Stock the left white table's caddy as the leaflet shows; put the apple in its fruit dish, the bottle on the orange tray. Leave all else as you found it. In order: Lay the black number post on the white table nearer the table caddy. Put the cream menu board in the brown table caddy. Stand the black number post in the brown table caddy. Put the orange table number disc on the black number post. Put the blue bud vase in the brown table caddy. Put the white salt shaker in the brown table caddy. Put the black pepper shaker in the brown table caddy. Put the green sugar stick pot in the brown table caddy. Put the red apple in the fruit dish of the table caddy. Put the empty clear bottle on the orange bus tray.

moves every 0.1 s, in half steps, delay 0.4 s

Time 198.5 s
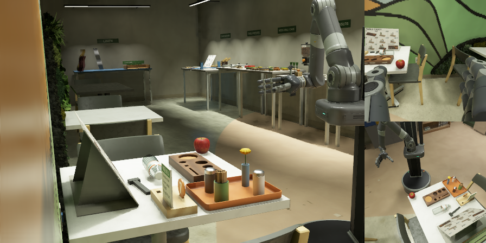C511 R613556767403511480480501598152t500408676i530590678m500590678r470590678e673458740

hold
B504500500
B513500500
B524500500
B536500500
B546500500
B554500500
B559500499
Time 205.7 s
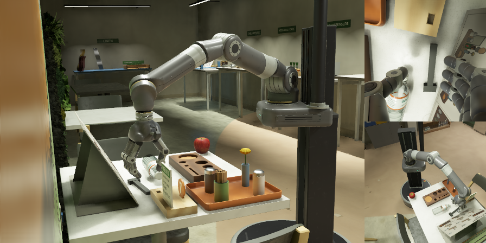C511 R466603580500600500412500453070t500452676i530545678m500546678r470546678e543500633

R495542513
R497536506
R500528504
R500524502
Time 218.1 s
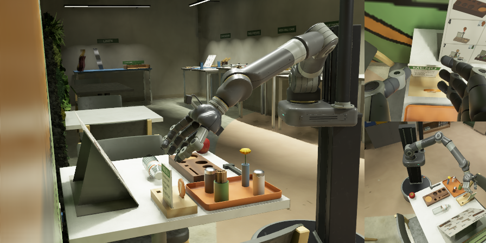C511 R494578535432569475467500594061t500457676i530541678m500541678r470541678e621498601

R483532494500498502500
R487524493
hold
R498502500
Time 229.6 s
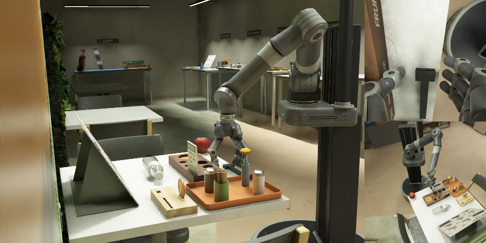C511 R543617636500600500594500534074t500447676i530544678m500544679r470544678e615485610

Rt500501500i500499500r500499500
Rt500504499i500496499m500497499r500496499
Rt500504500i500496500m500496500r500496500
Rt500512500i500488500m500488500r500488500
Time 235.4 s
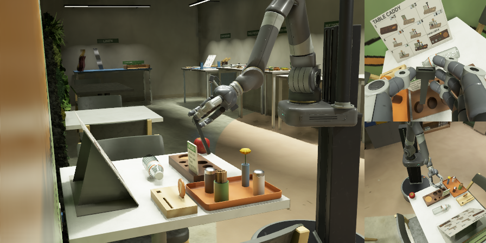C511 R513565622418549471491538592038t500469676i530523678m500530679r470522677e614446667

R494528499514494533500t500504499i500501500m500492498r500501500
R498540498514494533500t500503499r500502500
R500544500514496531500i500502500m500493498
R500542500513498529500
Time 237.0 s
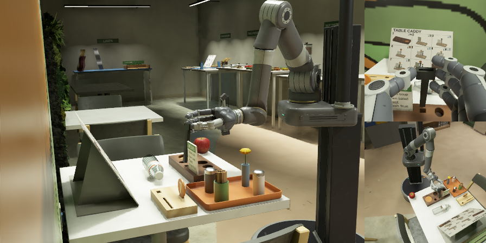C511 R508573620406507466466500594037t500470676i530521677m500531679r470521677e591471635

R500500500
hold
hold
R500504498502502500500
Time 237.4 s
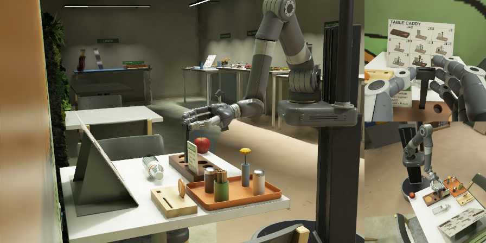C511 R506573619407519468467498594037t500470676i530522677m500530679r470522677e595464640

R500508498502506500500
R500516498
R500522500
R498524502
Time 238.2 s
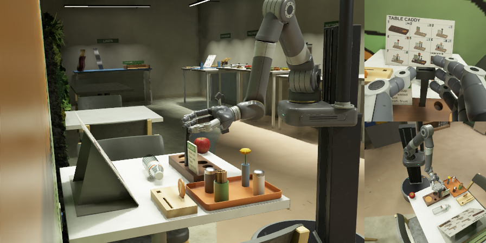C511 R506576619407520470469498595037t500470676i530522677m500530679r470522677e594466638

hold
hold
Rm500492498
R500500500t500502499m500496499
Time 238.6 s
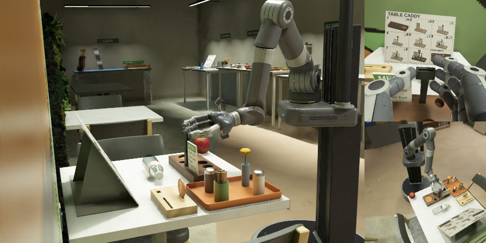C511 R506582619407520470469498595037t500470676i530522677m500530679r470522677e591472634

Rt500499500m500501500
Rt500498500i500502500m500502500r500502500
Rt500497500i500504500m500503500r500504500
Rt500496500i500505500m500504500r500505500
Rt500491500i500512501m500508500r500513501
Rt500490500i500515501m500509499r500516501
Rm500506499
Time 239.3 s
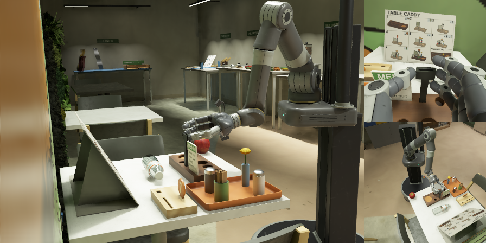C511 R506583619407520470469498595040t500468676i530523677m500532679r470522677e591472633

Ri500507500
Rr500503500
Ri500502500
hold
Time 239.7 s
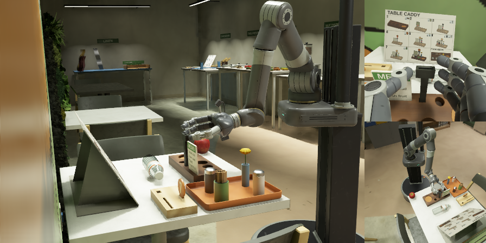C511 R506583619407520470469498595055t500461676i530534678m500539679r470534678e591472633

hold
R500498500
R500480500502500496500
R500454500503500490500
R499434494504500485500
R500428482506500481500
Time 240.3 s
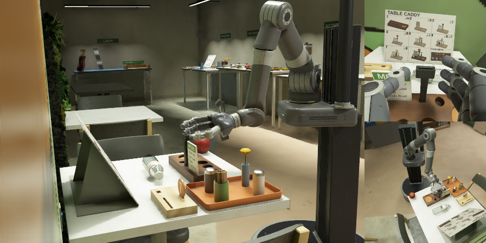C511 R506583619407520470469498595062t500457676i530541678m500542678r470541678e591472633

R500434464508500479500
R499454438507500477500
R498472414507500477500
R501482403507500477500e535496486
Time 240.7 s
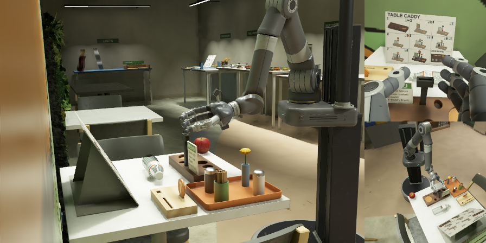C511 R505572618409528470469498595062t500457676i530541678m500542678r470541678e598461643

R501490403507500477500
R501500407508498479500
R500508417506498481500
R501514437504498485500
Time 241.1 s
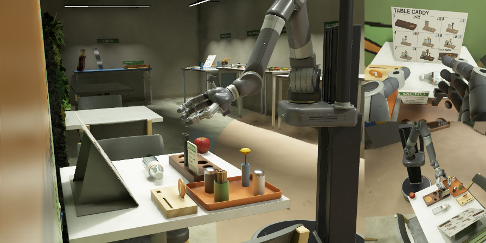C511 R505563602415545472468498595062t500457676i530541678m500542678r470541678e611451653

R501518458503500490500
R498522470503500490500e517524454
R498520470503500492500e519526453
R500520468503500492500e502522468
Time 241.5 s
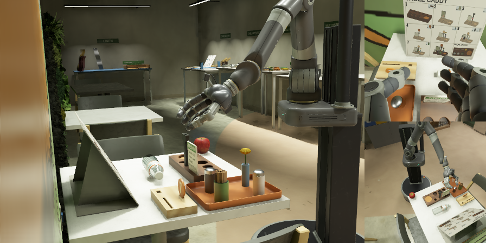C511 R506564582424559474467499594062t500457676i530541678m500542678r470541678e616455642

R498526466503498490500e474516487
R498534464503498490500
R499538462505500487500
R500546452504500485500
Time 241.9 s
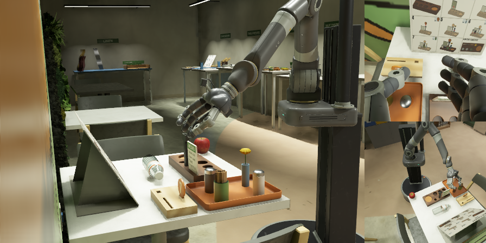C511 R506569575427564476467499595062t500457676i530541678m500542678r470541678e619460634

R497556440506500481500
R500564434506498479500
R498564434506498479500
R499554444504498483500
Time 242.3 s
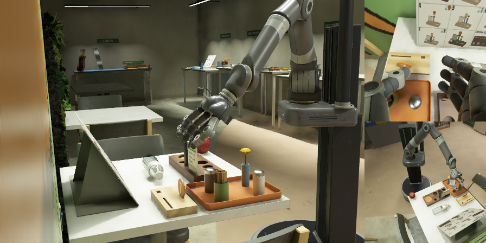C511 R505577566434571478467499594062t500457676i530541678m500542678r470541678e610463632

R499542456503498488500
R501524474501500492500
R499508490500500496500
R500500498
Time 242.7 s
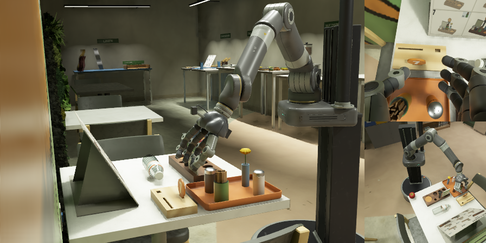C511 R505591552445581481467499594062t500457676i530541678m500542678r470541678e592475630

hold
Rt500499500i500501500r500501500
R492510497t500491500i500509500m500508500r500509500
R479528492m500509500
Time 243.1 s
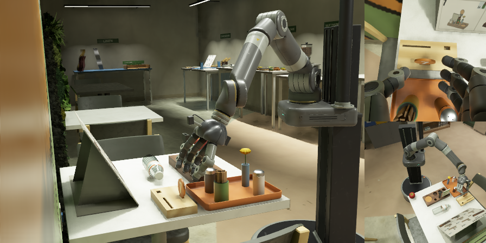C511 R505596547450584482467500594062t500457676i530541678m500542678r470541678e585482628

R473540489r500507500
R475536489
R481526492
R483520494
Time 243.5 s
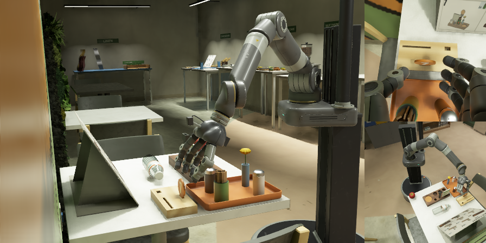C511 R503599546450584482466500594073t500451676i530548678m500548678r470547678e583485627

R490514497t500499500
R496506498
R500500500
hold
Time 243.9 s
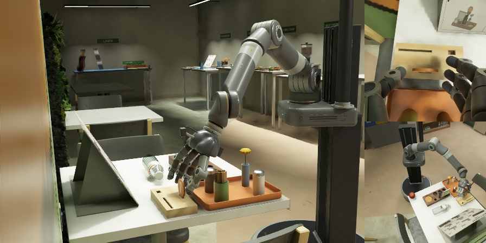C511 R499605544450585482467500594079t500448676i530550678m500550678r470550678e580491625

Rt500501500i500499500m500499500r500499500
Rt500509500i500491500m500491500r500491500
Rt500512500i500488500m500488500r500488500
Rt500512500i500488500m500488500r500488500
Rt500502500i500499500m500499500r500499500
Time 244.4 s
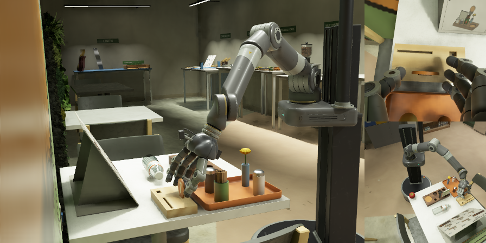C511 R498606544450584482466500594080t500448676i530550678m500551678r470550678e579493624

Rt500506499i500497500m500497499r500497500
Rt500502500i500499500r500499500
Rt500506499i500496500m500495500r500496500
Rt500509498i500495499m500494499r500495499
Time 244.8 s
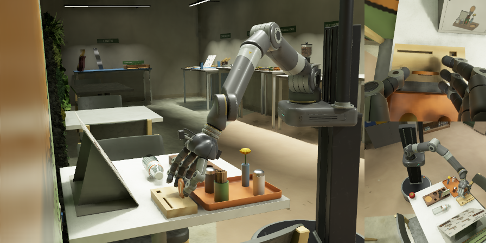C511 R498606544449584482466500594059t500457676i530539678m500540678r470539678e579493624

Rt500511498i500494499m500493499r500494499
Rt500510498m500492499r500496499
R500498500t500510498i500496499m500489498r500496499
Ri500497500m500490499r500497500
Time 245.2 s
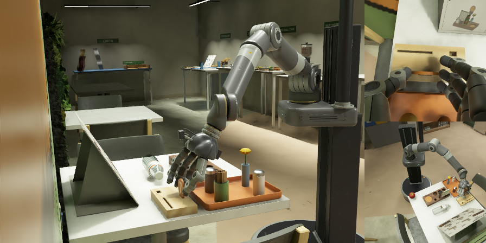C511 R498606544449584482466500594055t500461676i530537678m500539678r470537678e579493624

R500488502t500506499i500499500m500491499r500499500
R500476502t500504500i500501501m500492499r500501501
R500466502t500502500i500503501m500492499r500503501
R500458500t500501500m500493499
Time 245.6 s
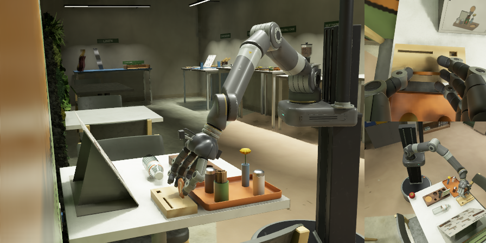C511 R498606544450584482466500594053t500464675i530531677m500540678r470531677e579493624

R500466500i500502500r500502500
R500484500t500501500i500502500m500494499r500502500
hold
Rm500495499
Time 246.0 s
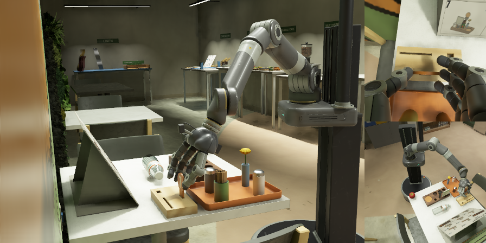C511 R498600544449584482466500594054t500463676i530532678m500540679r470532678e579490626

Rt500503499m500494499
R494490515
R484476534t500504499i500499500m500494499r500499500
R474460555t500505499m500493499
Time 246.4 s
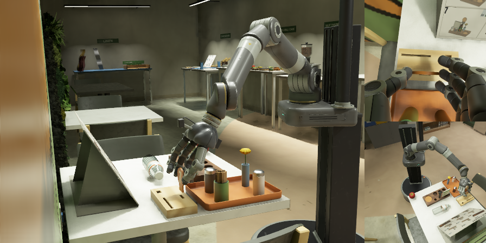C511 R498597544449584482466500594054t500461676i530534678m500539679r470534678e579488627

R470450570t500506499i500498500r500498500
R467448578e496452555
R469448580t500505499
R480450583t500504499i500501500m500494499r500501500
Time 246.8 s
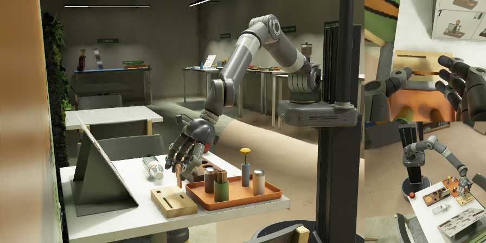C511 R495594549449584482466500594054t500461676i530534678m500539679r470534678e579486630

R494454587t500503500
R511458591t500502500i500502500m500495499r500502500
R523464590502500498500
R527466591
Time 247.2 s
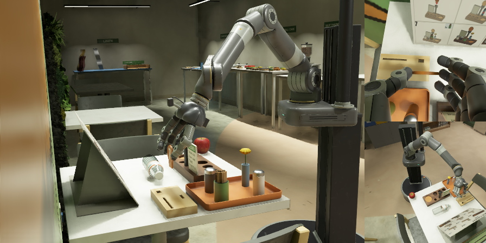C511 R489582566449584482466500594054t500462676i530532678m500539679r470532678e578475642

R529466589t500503499m500495499e545452555
R531466589t500505499i500499500m500494499r500499500
R531468591
R526470585t500506499m500493499
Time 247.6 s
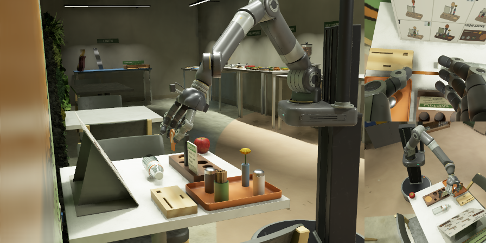C511 R492573587449584482466500594054t500461676i530534678m500539678r470534678e584463657

R523472576i500499500r500499500
R519488556t500505499m500494499
R512508533t500504499
R504514514t500503499i500501500m500495499r500501500
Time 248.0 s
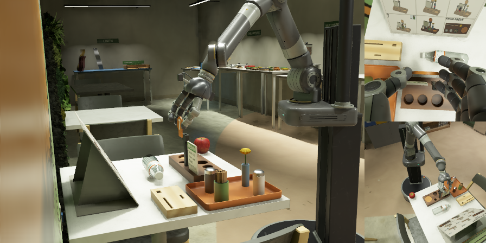C511 R499565609449584482466500594054t500462676i530533678m500538678r470533678e597450673

Rt500502500
hold
Rm500494499
Rt500505499i500499500r500499500
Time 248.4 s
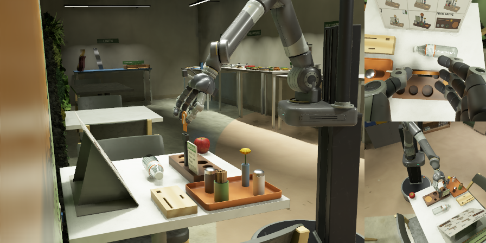C511 R502565617450585482466500594054t500462676i530533678m500539678r470533678e601448677

R500504500
R500510500
R500516500
R500522500t500504499
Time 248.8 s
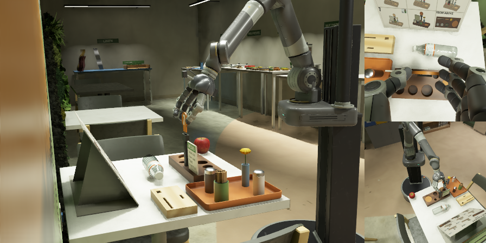C511 R502565618450585482466500594054t500461676i530534678m500538678r470534678e601448677

R502526500i500501500m500495499r500501500
R502526500t500503499
R500518502
Rm500494499
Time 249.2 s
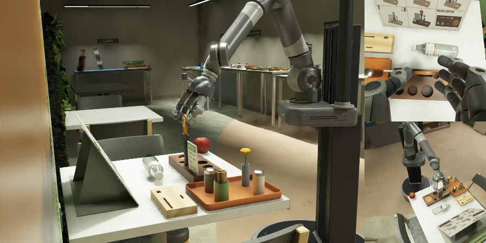C511 R502568618450585482466500594054t500461676i530533678m500538678r470533678e600449677

Rt500506499i500499500m500493499r500499500
Rt500508499i500498500m500492499r500498500
R500502500
Rt500503500i500499500m500496500r500499500
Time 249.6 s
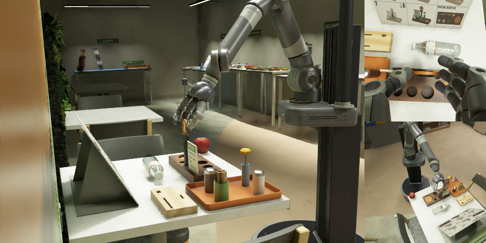C511 R502572618450585482466500594054t500461676i530533678m500538678r470534678e598450675

Rt500499500i500502500m500499500r500502500
Rt500497500i500503500m500501500r500503500
Rt500496500i500505500m500503500r500505500
Rt500495500i500505500m500504500r500505500
Rt500491500i500511500m500508500r500511500
Ri500511500m500506500r500511500
hold
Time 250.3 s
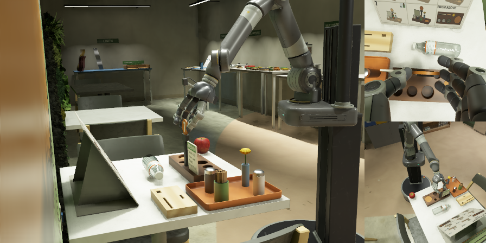C511 R502572618450585482466500594056t500461676i530533678m500540679r470534678e598450674

Rt500497500
hold
hold
hold
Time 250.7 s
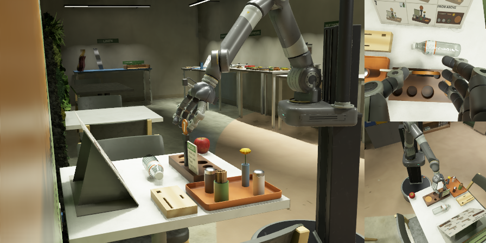C511 R502572618450585482466500594070t500453676i530543678m500546679r470544678e598450674

R515492506
R538480514
R561472505498494502500
R578472483496488504500
R584480464496482504500
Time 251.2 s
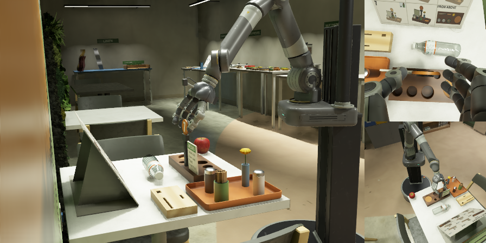C511 R502572618450585482466500594073t500451676i530547678m500547679r470547678e598450674

R582486448497478506500
R569494452495480507500
R554502459495484505500
R541508469496488502500
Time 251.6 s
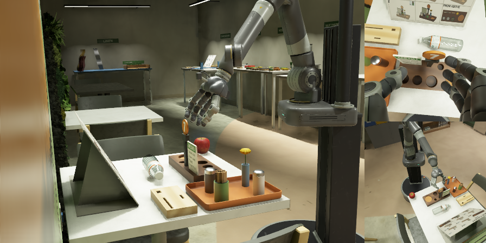C511 R517566616449583477461501592073t500451676i530547678m500547679r470547678e610445678

R539510471498488502500
R531508476498490504500
R522510485496492502500
R515512488496494500500
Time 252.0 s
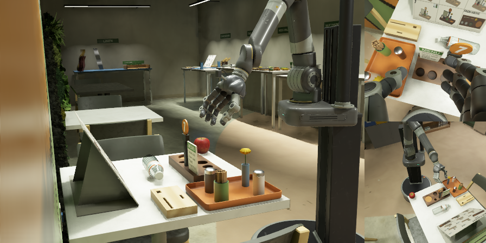C511 R531565606449580468448501585073t500451676i530547678m500547679r470547678e619443678

R513512492498496502500
R515510490498496502500
R515510490498494502500e499502494
R511512493498494502500
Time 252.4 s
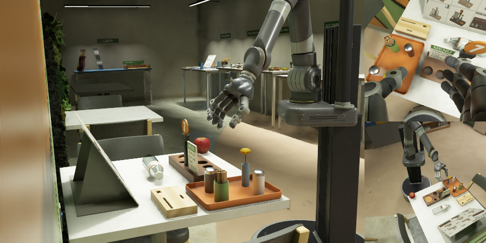C511 R537567602450578463442502582073t500451676i530547678m500547679r470547678e621443677

R515510488498494502500
R513510490
R513510490498496500500
R522518483498492502500
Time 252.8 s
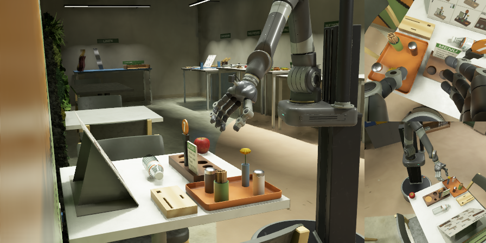C511 R541570599450577460439501579073t500451676i530547678m500547679r470547678e621443675

R537536473496486504500
R550548464495482507500
R555552457493480507500
R556556459493478507500
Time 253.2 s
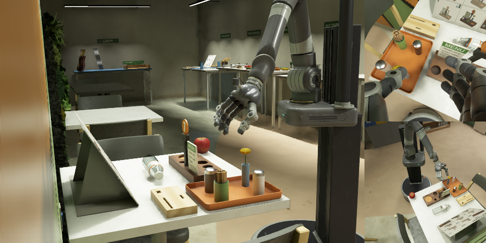C511 R544572597451576458436501577073t500451676i530547678m500547679r470547678e618444675

R537556473495480507500
R519552488496486504500
R506530497496492502500
hold
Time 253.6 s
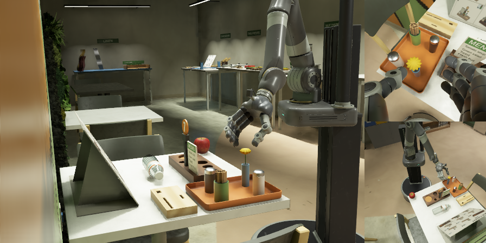C511 R555583588454572448426501567073t500451676i530547678m500547679r470547678e608447671

R500500502
hold
R498504498t500504500i500496500m500496499r500496500
R491518491t500512500i500488500m500488499r500488500
